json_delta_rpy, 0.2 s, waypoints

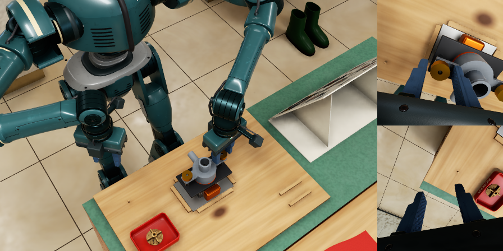R 386 -213 183, 0 0 -100, 74 68 0, 44. L 515 54 133, 0 0 -100, 15 -99 0, 37. Base. Camera 959 -367 1103, -48 34 -81, 57 82 0

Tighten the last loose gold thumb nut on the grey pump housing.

{"right": {"position": {"x": 0.0, "y": 0.0, "z": -0.1}}, "left": {"position": {"x": -0.3, "y": -0.1, "z": 0.8}, "rotation": {"roll": 0.0, "pitch": 0.0, "yaw": 28.1}}, "base": {"forward": -0.1, "left": -0.2, "turn_left": 0.0}}
